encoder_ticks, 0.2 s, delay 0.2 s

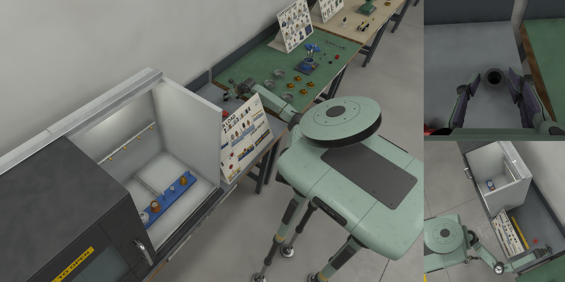R joints 65 82 -77 77 -106 59 7, 927 -273 34, 67 5 -74, 7 -100 0, 56. Torso joints 619. Base. Camera -89 741 1283, 48 -42 -76, -66 -75 0
2790,2981,1174,2923,847,2719,2126,56,619,0,0,2048

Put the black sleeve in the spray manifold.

2790,2981,1174,2924,847,2718,2126,11,619,0,0,2048
